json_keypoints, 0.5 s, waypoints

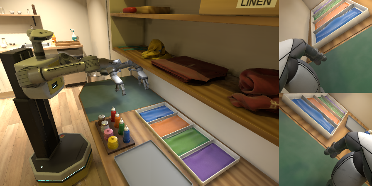R 615 90 90, 6 -8 -99, 60 -79 11, 104, tips 9 -10 133, 25 109 136, 7 112 136, -11 44 71. L 811 208 91, 6 -8 -99, -59 80 -10, 104, tips 9 10 133, 26 -111 135, 7 -112 136, -11 -43 71. Base. Camera 790 -1096 699, -1 89 -46, 100 2 2
{"right": {"points": [607.2, 100.6, 209.0, 577.5, 139.3, 83.1, 652.3, 41.7, 96.2], "thumb": [8.7, -10.2, 133.0], "index": [25.4, 109.0, 135.9], "middle": [7.0, 112.4, 135.5], "ring": [-10.8, 43.7, 71.0]}, "left": {"points": [803.3, 218.1, 210.5, 774.0, 257.8, 84.8, 847.4, 159.0, 97.4], "thumb": [8.8, 10.0, 133.0], "index": [25.6, -111.3, 135.3], "middle": [7.0, -112.5, 135.7], "ring": [-10.8, -43.4, 71.2]}, "base": [0.0, 0.0, 0.000]}

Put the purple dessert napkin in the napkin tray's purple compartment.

{"done": true}
